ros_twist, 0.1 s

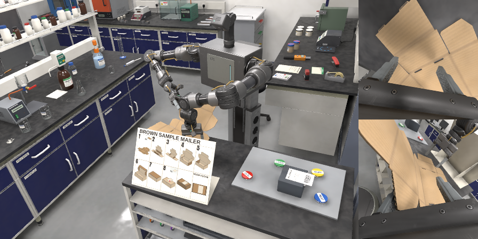R 329 -159 998, 30 88 -36, 77 0 64, 80. L 482 92 946, -13 -3 -99, 66 -75 -7, 88. Base. Camera 1415 1117 1995, -53 -65 -54, -73 68 -9

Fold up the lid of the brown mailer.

right_twist: {linear: {x: 0.000, y: 0.000, z: 0.000}, angular: {x: 0.00, y: 0.00, z: 0.00}}
right_gripper: {position: 0.080}
left_twist: {linear: {x: 0.010, y: 0.069, z: -0.001}, angular: {x: 0.10, y: -0.06, z: 0.70}}
left_gripper: {position: 0.088}
cmd_vel: {linear: {x: 0.000, y: 0.000}, angular: {z: 0.00}}
